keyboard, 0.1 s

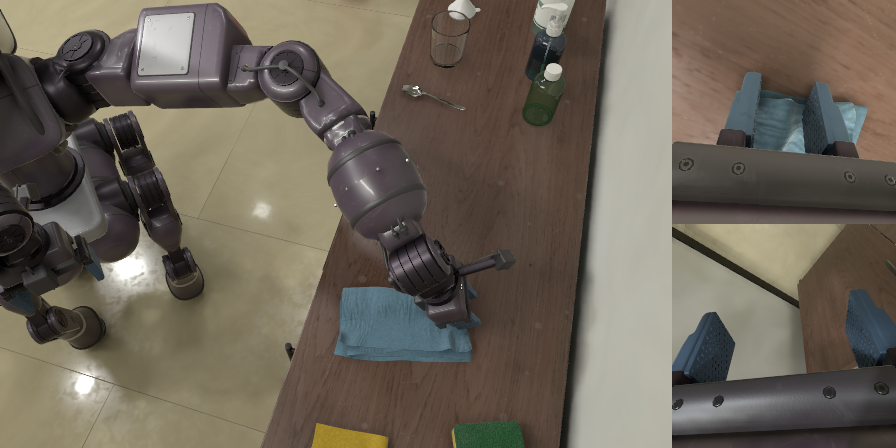R -438 736 358, 0 100 0, 89 0 46, 94. L 166 869 360, 49 87 -2, 0 -2 -100, 37. Camera 1691, -4 85 52, 100 5 0

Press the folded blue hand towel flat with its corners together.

L> s4 i1 z22
